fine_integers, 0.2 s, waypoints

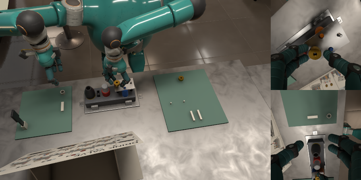R 446 -292 206, 0 1 -100, -100 1 0, 48, tips 0 -33 146, 12 32 146, -12 32 147. L 452 -70 128, 1 0 -100, 62 79 1, 28, tips 0 23 146, 12 -22 147, -12 -22 147. Base. Camera 979 -81 821, -56 9 -82, 16 99 1
44628,-29204,20626,-22043,22325,122,4783,0,-3298,14551,1151,3177,14650,-1151,3212,14687,45206,-6976,12774,10222,29579,28,2831,0,2333,14605,1152,-2221,14699,-1152,-2195,14672,0,0,0

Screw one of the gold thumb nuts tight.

44623,-29223,20548,-22045,22333,133,4823,0,-3322,14554,1152,3118,14643,-1152,3193,14689,45085,-6888,12673,3995,31124,4,2851,0,2302,14603,1152,-2232,14694,-1151,-2205,14666,-24,9,0
